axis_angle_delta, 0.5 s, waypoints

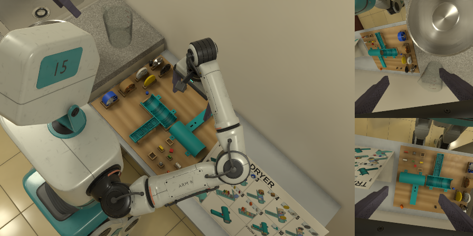R 416 -146 317, 0 0 -100, 0 100 0, 128. L 341 390 359, 33 -42 -84, 8 90 -42, 128. Base. Camera -56 -466 1279, 37 29 -89, 72 -69 7

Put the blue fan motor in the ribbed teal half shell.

right position: 0.0 0.0 0.0
left position: 1.1 -9.6 -4.5; rotation: 0.02 -0.15 -0.99 31.6
base: 0.0 0.0 0.0
